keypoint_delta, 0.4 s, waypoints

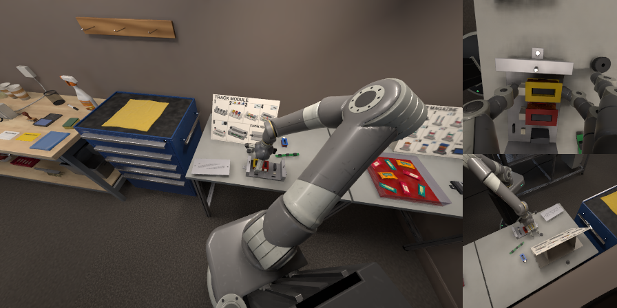R 149 741 529, -14 99 2, 16 0 99, 68, tips 0 -47 176, 30 95 176, 0 44 178, -30 95 176. Base. Camera 788, 0 78 63, 100 0 0

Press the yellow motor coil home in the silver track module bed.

R499513500504500516500499486t500524495i500501500m500464490r500501500 B499500500
